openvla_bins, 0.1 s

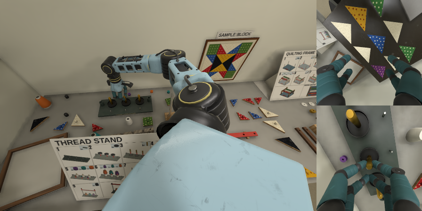R -224 -52 755, 0 61 79, -18 78 -60, 7, tips 19 -11 130, 19 12 130, -19 4 131, -19 -5 130. L -482 345 136, 0 61 79, -55 66 -51, 80, tips 18 48 131, 19 -48 131, -19 -49 131, -19 48 131. Base. Head -64 52. Camera 633, 0 -61 -79

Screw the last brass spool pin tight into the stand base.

128 127 129 128 137 139 0 128 128 128 128 128 128 128 128 128 128 128 128 128 128 128 128 128 128 185 128 128 128 128 128 128 128 128 128 128 128 128 128 128 128 128 128
